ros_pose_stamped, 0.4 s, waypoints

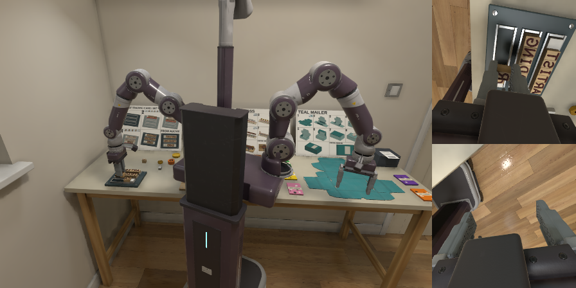R 139 -476 147, 0 0 -100, 0 -100 0, 94. L -102 543 67, 1 0 -100, 94 35 1, 21. Base. Camera -788 -321 674, 82 40 -41, 44 -90 1
right_pose: {position: {x: 0.1395, y: -0.4760, z: 0.1475}, orientation: {x: -1.000, y: -0.001, z: -0.002, w: 0.002}}
right_gripper: {position: 0.0940}
left_pose: {position: {x: -0.1016, y: 0.5434, z: 0.0670}, orientation: {x: 0.572, y: 0.820, z: 0.003, w: 0.003}}
left_gripper: {position: 0.0211}
base: {forward: 0.0000, left: 0.0000, turn_left: 0.000}

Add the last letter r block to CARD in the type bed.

right_pose: {position: {x: 0.1399, y: -0.4763, z: 0.1473}, orientation: {x: -1.000, y: -0.001, z: -0.002, w: 0.002}}
left_pose: {position: {x: -0.1077, y: 0.5460, z: 0.0649}, orientation: {x: 0.558, y: 0.830, z: 0.002, w: 0.001}}
left_gripper: {position: 0.0164}
base: {forward: 0.0000, left: -0.0001, turn_left: 0.000}
